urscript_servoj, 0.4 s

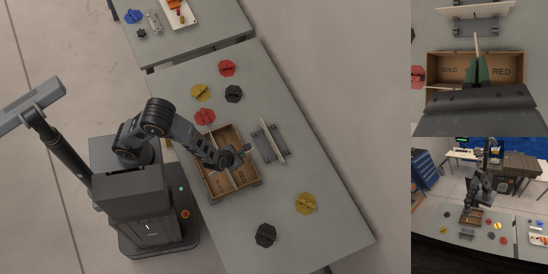R joints 114 20 131 99 32 42, -28 -429 119, 27 -66 -70, -93 -38 0, 3. Torso joints 533. Base. Camera -542 -162 1613, 38 -8 -92, -18 -98 2
servoj([1.9960, 0.3488, 2.2881, 1.7350, 0.5515, 0.7416])
rq_move(246)
set_torso([0.533])
set_base([0.000, 0.000, 0.0000])

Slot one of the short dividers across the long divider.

servoj([1.9955, 0.3327, 2.3569, 1.9889, 0.4908, 0.6047])
rq_move(254)
